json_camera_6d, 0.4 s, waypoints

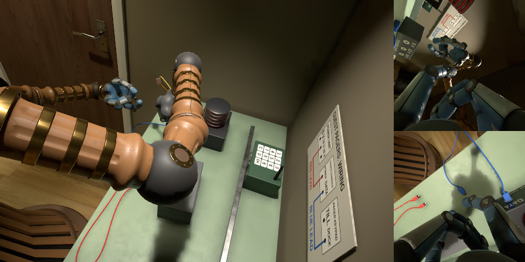R -102 -2 972, -27 66 70, 96 25 13, 0, tips 0 35 114, 22 0 179, 0 -7 139, -22 0 179. L -235 -132 1030, 76 18 -63, 58 -61 53, 0, tips 0 -35 114, 22 0 179, 0 8 139, -23 0 179. Base. Camera 832, 13 -69 -72
{"right": {"position": [-0.102, -0.002, 0.972], "rotation": [0.093, -0.710, 0.698, 0.959, 0.253, 0.129], "gripper": 0.000, "thumb": [0.000, 0.035, 0.114], "index": [0.022, 0.000, 0.179], "middle": [0.000, -0.007, 0.139], "ring": [-0.022, 0.000, 0.179]}, "left": {"position": [-0.235, -0.132, 1.030], "rotation": [0.289, 0.771, 0.568, 0.584, -0.612, 0.533], "gripper": 0.000, "thumb": [0.000, -0.035, 0.114], "index": [0.022, 0.000, 0.179], "middle": [0.000, 0.008, 0.139], "ring": [-0.023, 0.000, 0.179]}, "base": [0.000, 0.000, 0.000]}

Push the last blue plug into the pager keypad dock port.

{"right": {"position": [-0.115, 0.035, 1.025], "rotation": [0.102, -0.708, 0.699, 0.958, 0.260, 0.124], "gripper": 0.000, "thumb": [0.000, 0.034, 0.120], "index": [0.022, 0.000, 0.179], "middle": [0.000, -0.014, 0.130], "ring": [-0.022, 0.000, 0.179]}, "left": {"position": [-0.234, -0.132, 1.030], "rotation": [0.289, 0.771, 0.568, 0.584, -0.612, 0.533], "gripper": 0.000, "thumb": [0.000, -0.034, 0.119], "index": [0.022, 0.000, 0.179], "middle": [0.000, 0.014, 0.130], "ring": [-0.023, 0.000, 0.178]}, "base": [0.000, 0.000, -0.001]}
